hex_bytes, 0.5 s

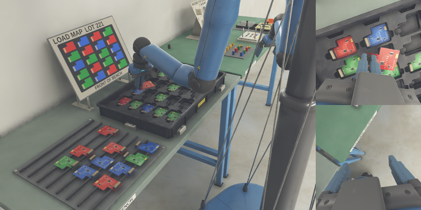R 573 615 1548, -8 90 43, 98 0 20, 94. L -118 626 1249, -15 94 30, 89 -1 46, 10. Base. Camera 729, -2 51 86, 100 4 0

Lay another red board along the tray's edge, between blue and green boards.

800800800800800800000B0FB389AF97B8543B3FFF800800800
